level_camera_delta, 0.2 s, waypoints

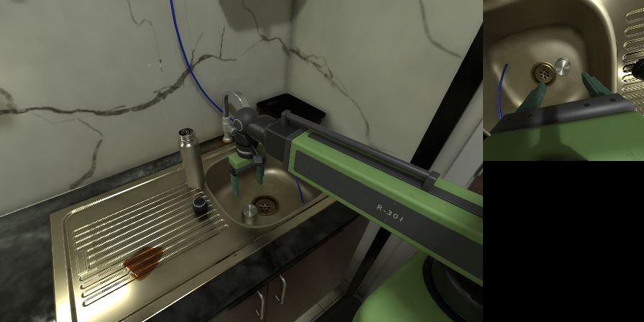R 5 609 606, 0 100 0, -84 0 -54, 85. Camera 1479, -2 63 77, 100 3 0

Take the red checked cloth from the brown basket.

R500472500
